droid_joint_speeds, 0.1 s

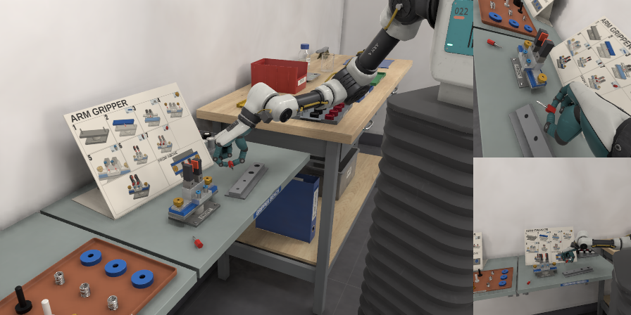R joints -11 39 105 20 -58 33, 407 -431 75, 1 3 -100, 95 -31 0, 3, tips 18 33 106, 19 58 108, 6 44 65, -10 42 59, -21 41 53. Torso joints 457. Base. Camera 942 520 591, -46 -79 -41, -86 51 -1

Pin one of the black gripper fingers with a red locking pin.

[0.04, -0.43, 0.30, -0.70, -0.63, 0.44, 1.00, 0.000, 0.000, 0.000, 0.000, 0.000, 0.000, 0.000, 0.004, -0.012, 0.000, 0.000, 0.000, 0.000, 0.000, 0.000, 0.000, 0.000, 0.000, 0.00]
